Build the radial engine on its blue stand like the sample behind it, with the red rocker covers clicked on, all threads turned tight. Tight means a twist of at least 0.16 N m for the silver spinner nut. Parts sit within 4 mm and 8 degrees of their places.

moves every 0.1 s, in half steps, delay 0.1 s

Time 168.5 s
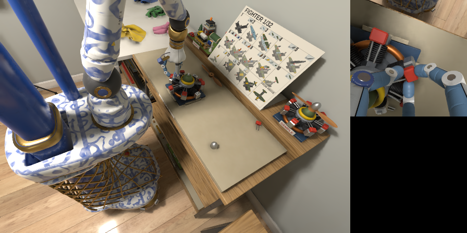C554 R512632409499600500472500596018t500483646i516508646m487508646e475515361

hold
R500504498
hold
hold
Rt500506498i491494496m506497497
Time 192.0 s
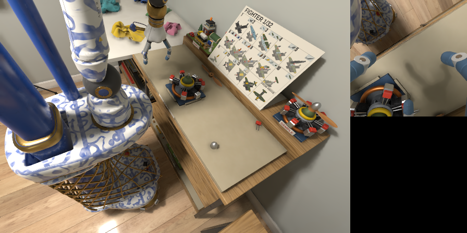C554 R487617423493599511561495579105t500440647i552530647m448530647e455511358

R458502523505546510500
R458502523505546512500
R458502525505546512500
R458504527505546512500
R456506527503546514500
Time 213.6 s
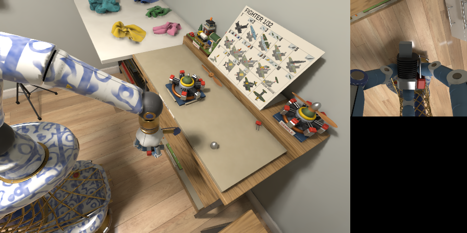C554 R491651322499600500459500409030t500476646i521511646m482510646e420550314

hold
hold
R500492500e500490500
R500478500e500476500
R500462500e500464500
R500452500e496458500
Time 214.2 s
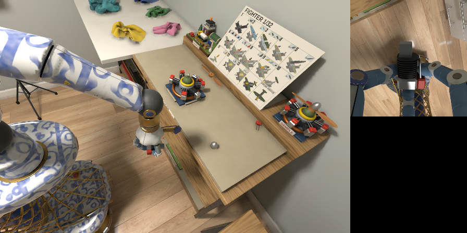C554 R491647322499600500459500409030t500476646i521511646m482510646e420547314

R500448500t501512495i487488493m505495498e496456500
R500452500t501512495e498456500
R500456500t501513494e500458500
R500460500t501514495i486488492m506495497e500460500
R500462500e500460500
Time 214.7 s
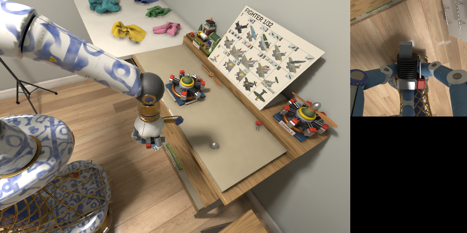C554 R491634322499600500459500409031t500476646i521512646m481510646e419536314

R500460500e500460500
R500460500e500460500
R500468500e504462500
R500484500e506474500
hold
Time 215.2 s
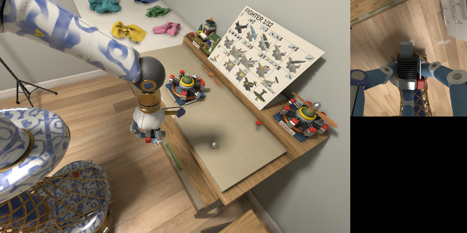C554 R491625322499600500459500409031t500476646i521512646m480510646e420525314

hold
hold
Rt501514494i487486492
hold
B502500500
B506500500
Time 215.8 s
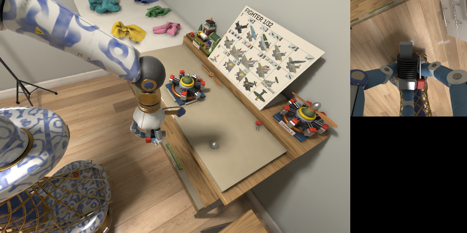C554 R491625322499600500459500409031t500476646i521512646m480510646e420524314

B511500500
B516500500
R500500500 B521500500
B526500501
B530500501
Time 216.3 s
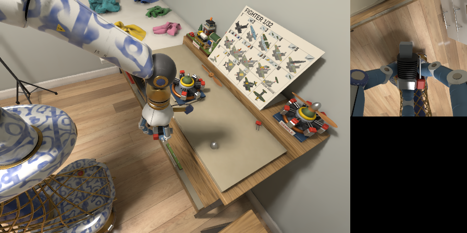C554 R498625326499600500459500409031t500476646i521512646m480510646e426524317

B534500500
Rt501514494i488486493m507496497 B537500500
B540500501
B542500501
B544500500
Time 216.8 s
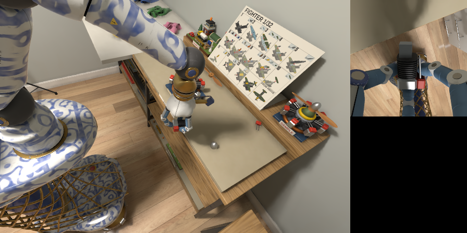C554 R516625335499600500459500409031t500476646i521511646m481511646e443524326

B545500500
B546500501
B546500501
B545500501
B544500500
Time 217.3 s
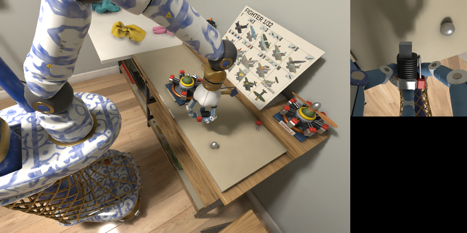C554 R539625347499600500459500409031t500476646i522511646m481511646e465524337

B542500500
B539500501
B536500501
B533500500
B529500500
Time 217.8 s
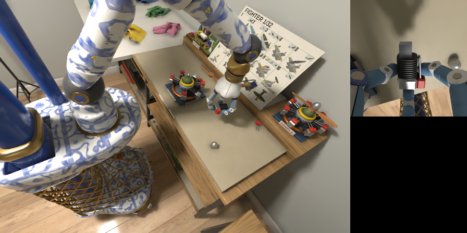C554 R558625357499600500459500409031t500476646i522511646m481511646e485524347

B524500500
B519500500
B514500500
B510500501
hold
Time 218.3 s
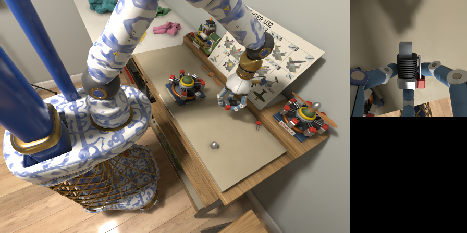C554 R568625362499600500459500409031t500476646i522511646m481511646e496524353

hold
hold
hold
hold
R506516502
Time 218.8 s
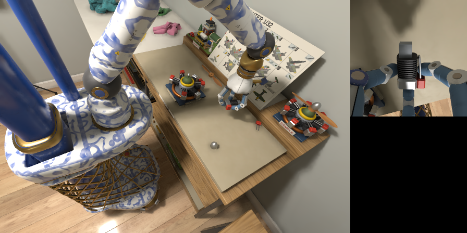C554 R568625362499600500459500409031t500476646i522511646m481511646e497524353

R510536507
R515554509
R515564509
R510564507t501516493i486486491m508494496
R502556502t501517492i484484490m511492494
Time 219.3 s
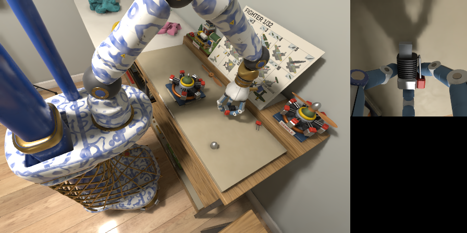C554 R571638364499600500459500409031t500476646i522511646m481511646e504528355

R500540500t501519491i482483488m513491493
R500526500t501519491
R500512500t501512495i488487493m505495498
Rt501512495
Rt501514494
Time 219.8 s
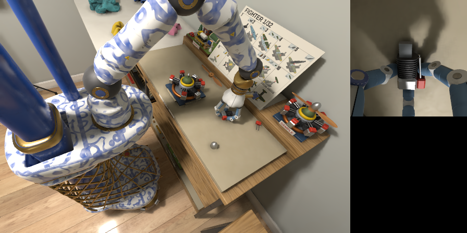C554 R571646364499600500459500409031t500476646i521511646m481510646e509532356

Rt501514494
Rt501511496i490491495m504497498
Rt500504499i497497499m502499500
Rt500499500i501500500m499500500
Rt500499500i501500500m499500500
Rt500498500i501500500m498501500
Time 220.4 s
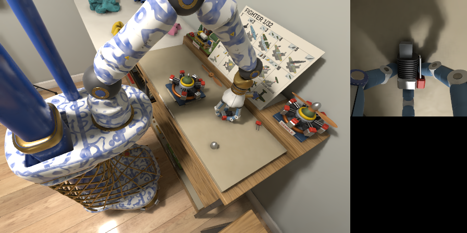C554 R571646364499600500459500409033t500475647i522512646m480511647e509532356

Rt500498500i502500500m498501500
Rt500497500i502501500m498501500
Ri502501499
Rt500500499
hold
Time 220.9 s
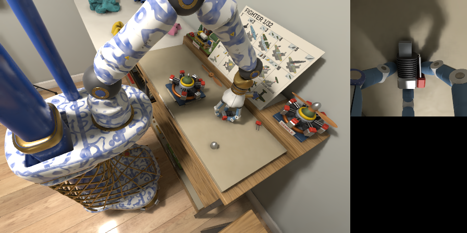C554 R571646364499600500459500409039t500471647i525514646m478512646e509532356

R498498500t500499500i502501500m497502500
R498484498t500492501i507504501m491506500
R500468498502498500500t500486501i511507501m486509500
R502468502508492499500t500483500i515509501m484510500
R504476504514484497500t500482500i516510500m483510500
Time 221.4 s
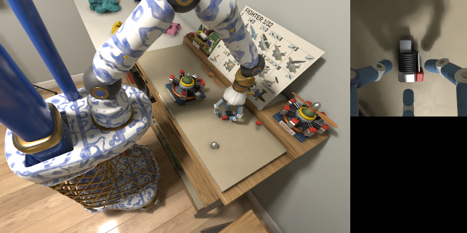C554 R571641364500600502461501408060t500461647i533519647m468519647e507531355

R506480506520476497500
R507482509524474498500
R509486509524474498500
R507486509524474496500
R509486509524474496500
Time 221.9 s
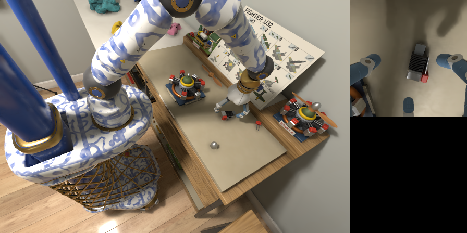C554 R573636367500598521482521404091t500446647i547527646m454527647e506530347

R510488507524474496500
R510492505524474498500e516520451
R508494503526474498500e516524449
R506496496530482498500
R506500494532492500500
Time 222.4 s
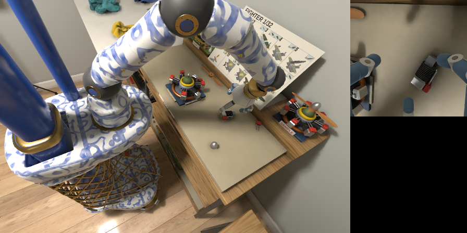C554 R575633369495590543506543410092t500446647i547527646m453527647e509534335

R505502492534498502500
R503504488536500505500
R503506486538500505500
R503508484538500503500
R501508482536500503500
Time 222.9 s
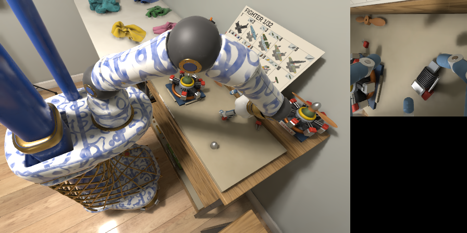C554 R577634367492571570507571429092t500446647i547527646m453527647e513543321

R499508480536500505500
R499510480536500505500
R500512478536500503500
R500512478536500503500
R499512480534500504500
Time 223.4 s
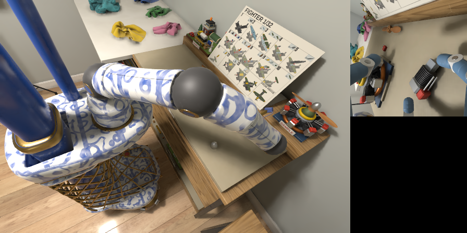C554 R577635362490543590504590457092t500446647i547527646m453527647e516559307

R499508488520500503500
hold
R500500502
hold
hold
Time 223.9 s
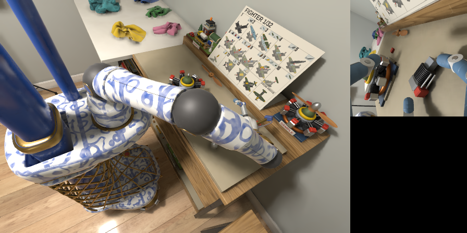C554 R577636360490532594503595468092t500446647i547527646m453527647e517568302

hold
R500502504
R499506510
R499508514502500500500
R499510516
R499510516
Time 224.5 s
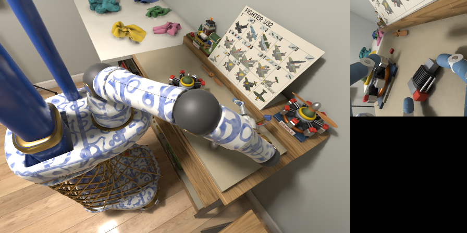C554 R577638362490531594503595469092t500446647i547527646m453527647e518569302

R499508514
R499508512
R499508512
R499506510
hold
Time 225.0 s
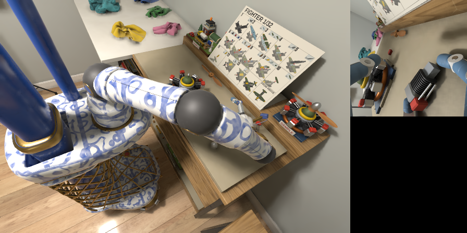C554 R577640366490531594503595469092t500446647i547527646m453527647e519570303

R500500502
Rt500503500i497499500m502499500
Rt500508500i492496500m507496500
Rt500502500i497498500m503499500
Rt500506499i492495499m508495499
Rt500503500i497498500m503498500
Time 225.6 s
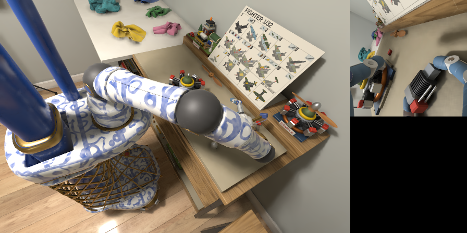C554 R577640366490531594503595469082t500451647i542524646m458525647e519570303

Rt500505500i496498500m504498500
Rt500502500i495498500m505498500
Rt500506499i489494499m511494499
Rt500510498i483491497m517491497
Rt500509498
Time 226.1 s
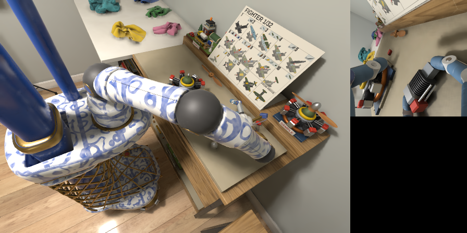C554 R577640366490531594503595469072t500458646i539520646m460521647e519570303

Rt500496501i498503500m503502500
hold
Rm503504500
Ri496503500m504503500
Rm505502500
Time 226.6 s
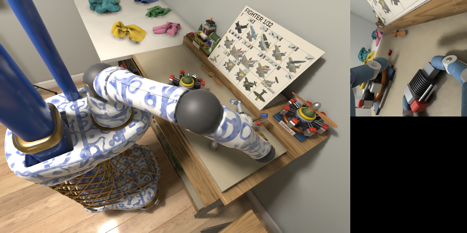C554 R577640366490531594503595469075t500457647i540522647m460522647e519570303

Ri495501500
Rm506500499
Ri494499500m506499499
Rm507498499
R500498500496500498500i493498499
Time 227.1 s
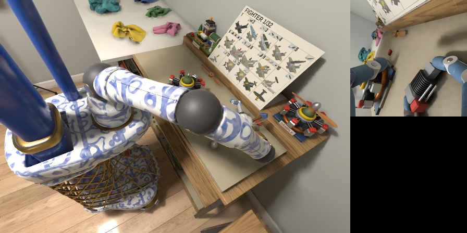C554 R577640366490531594503595469075t500457647i540524647m460524647e519570303

R500496502492500497500i492498499m507498499
R498494506484500499500
R499494508476500498500i492497499m508497499
R499494510470500498500i491497499
R499496512466500496500m509497499e489442535
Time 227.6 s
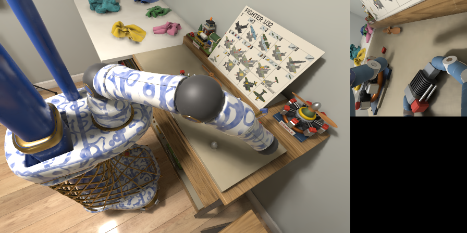C554 R576640367490542590504591458075t500457647i540523647m460523647e518563306

R497496514464500495500e489442539
R497496514462500495500i490497498m510497498
R499498514462500497500
R499500512462500497500m511497498
R499500512462500495500i489498498m511498499
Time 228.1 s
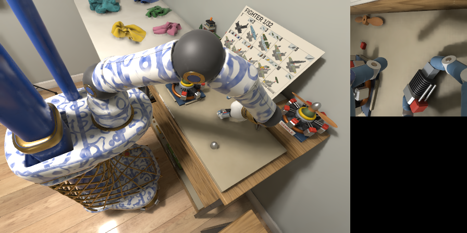C554 R576640371492572569507569428073t500457647i540521647m460522646e516548319

R499500514464500495500
R499502512464500495500m512498499
R499504512462500497500i489498499
R499504512462500497500i488499499
R499504514462500495500m513498498
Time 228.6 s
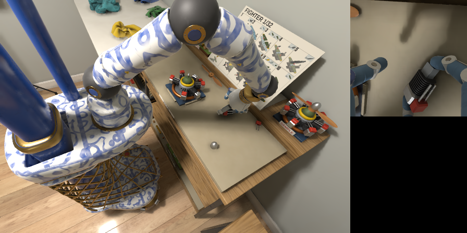C554 R576642373495592540509540409073t500457647i539521646m460522647e513538335

R497506512464500495500m513498498
R497506510464500497500i487498498m514498498
R499508508466500498500
R499508510470500496500i486498498
R499506508474500496500m515498498
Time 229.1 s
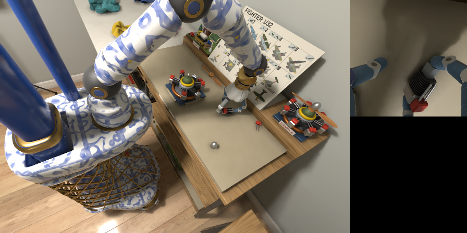C554 R575644374498599511510512401073t500457647i540522647m461522647e512534353

R500506506480500497500
R500506504490500499500i485498498
R498504502m515499498
R500502502502500500500m516499498
R500504504i484498498
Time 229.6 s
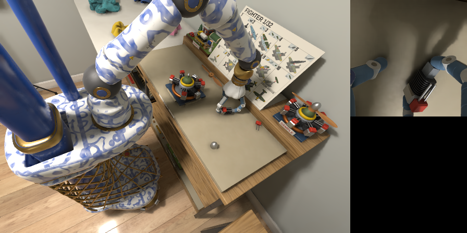C554 R575646376500600498510498401073t500457647i540522647m461522647e511535361

Ri484498497
Ri483498497m516498497
hold
Rm517498497
Ri483498497
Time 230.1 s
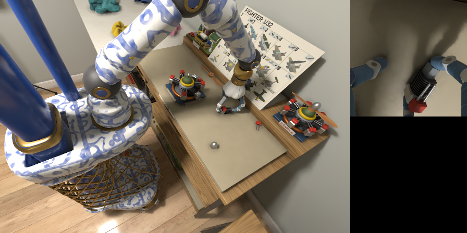C554 R575646376500600498510498400073t500457647i539522647m461522647e512535361

Rt500496500i485500498m514500498
Rt500491500i490503499m509503499
Rt500492500i491504499m508503499
Ri492503499m507503499
Ri493502499m507503499
Ri495501499m506502499
